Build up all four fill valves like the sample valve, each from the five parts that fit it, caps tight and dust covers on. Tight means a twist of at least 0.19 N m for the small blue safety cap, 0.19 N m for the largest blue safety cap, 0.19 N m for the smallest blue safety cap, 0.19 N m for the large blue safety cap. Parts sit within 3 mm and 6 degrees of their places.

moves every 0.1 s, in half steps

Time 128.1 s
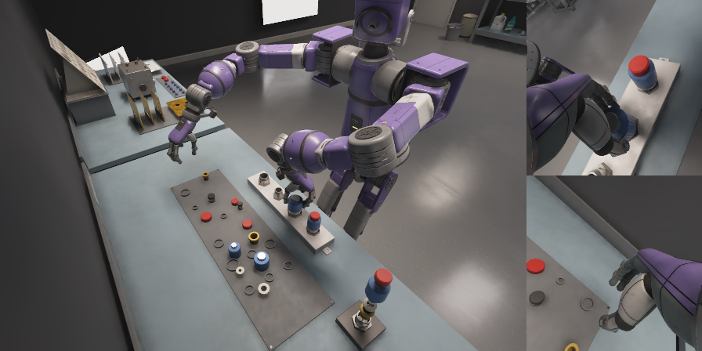C541 R420658463500600500427500431050t515514624i524579625m506579625r490540566e479596541 L519679422476597500403476499049t515486624i524422625m506422625r490458556e554596381

L500500502500466500500t500502500i500498500m500498500
L500500504500440500500t500502500i500497500m500498500e513504489
L498500504500416500500t500504500i500495500m500495500r500500502
L498500502500396500500r500501505e532504475
L498500502500390500500t500502500r500501506
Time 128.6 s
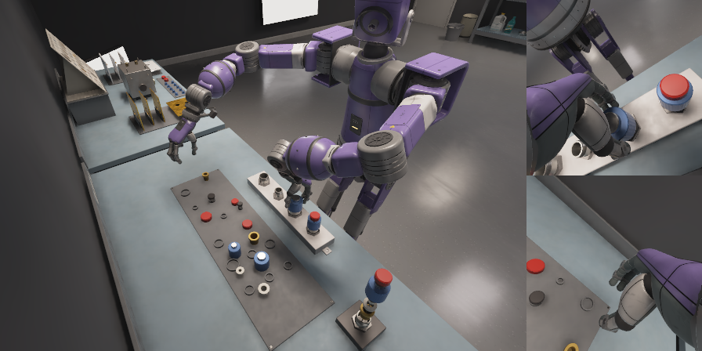C541 R420658463500600500427500431050t515514624i524579625m506579625r490540566e479596541 L519679422482597483428476435058t515490624i524417625m506417625r490459559e559598377

L496500502500390502500r500501506
L496500502500390502500r500501505e543496470
L496500500500392500500
L496500500500388500500e540484476
L496500500502388502500r500500501
